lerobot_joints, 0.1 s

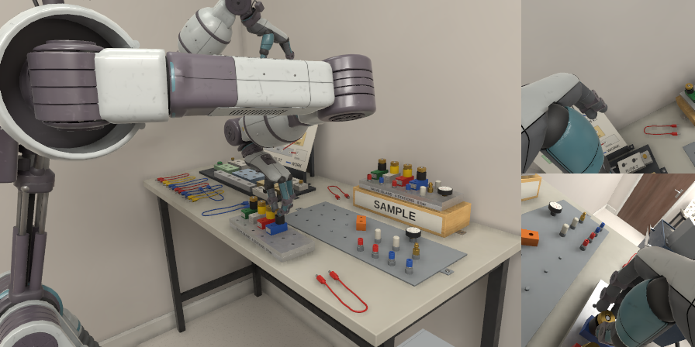R joints 100 21 -107 108 -101 113 0, 550 -57 949, 1 -4 -100, -2 -100 4, 14, tips 21 39 153, 35 73 155, 9 75 154. L joints 91 35 -45 102 52 -105 45, 752 160 1325, 0 0 -100, -100 0 0, 119, tips 22 14 152, 30 -130 154, 6 -130 154. Torso joints 534. Camera -125 -869 1372, 58 76 -29, 78 -62 -7
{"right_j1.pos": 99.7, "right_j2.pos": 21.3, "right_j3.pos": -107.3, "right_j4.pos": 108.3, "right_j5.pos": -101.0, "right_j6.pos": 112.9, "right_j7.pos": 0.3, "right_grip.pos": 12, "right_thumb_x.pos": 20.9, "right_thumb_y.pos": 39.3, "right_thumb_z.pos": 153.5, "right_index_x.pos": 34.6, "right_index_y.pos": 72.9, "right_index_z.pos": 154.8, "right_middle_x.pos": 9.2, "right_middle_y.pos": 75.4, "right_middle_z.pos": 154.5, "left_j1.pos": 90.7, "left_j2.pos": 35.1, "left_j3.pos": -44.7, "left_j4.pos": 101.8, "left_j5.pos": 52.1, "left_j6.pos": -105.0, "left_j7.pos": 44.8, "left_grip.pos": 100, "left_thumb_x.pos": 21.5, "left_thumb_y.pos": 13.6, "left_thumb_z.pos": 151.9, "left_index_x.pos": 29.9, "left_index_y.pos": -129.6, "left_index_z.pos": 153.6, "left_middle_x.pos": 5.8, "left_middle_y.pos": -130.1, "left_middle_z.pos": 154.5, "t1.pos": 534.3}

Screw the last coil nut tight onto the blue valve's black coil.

{"right_j1.pos": 103.1, "right_j2.pos": 19.6, "right_j3.pos": -110.2, "right_j4.pos": 99.3, "right_j5.pos": -81.3, "right_j6.pos": 107.5, "right_j7.pos": 19.9, "right_grip.pos": 0, "right_thumb_x.pos": 21.8, "right_thumb_y.pos": 49.6, "right_thumb_z.pos": 150.6, "right_index_x.pos": 33.3, "right_index_y.pos": 67.6, "right_index_z.pos": 153.1, "right_middle_x.pos": 8.2, "right_middle_y.pos": 70.4, "right_middle_z.pos": 151.5, "left_j1.pos": 91.0, "left_j2.pos": 35.0, "left_j3.pos": -44.6, "left_j4.pos": 101.9, "left_j5.pos": 52.1, "left_j6.pos": -105.2, "left_j7.pos": 44.9, "left_grip.pos": 100, "left_thumb_x.pos": 21.5, "left_thumb_y.pos": 13.6, "left_thumb_z.pos": 151.9, "left_index_x.pos": 29.9, "left_index_y.pos": -129.6, "left_index_z.pos": 153.6, "left_middle_x.pos": 5.8, "left_middle_y.pos": -130.1, "left_middle_z.pos": 154.5, "t1.pos": 533.2}
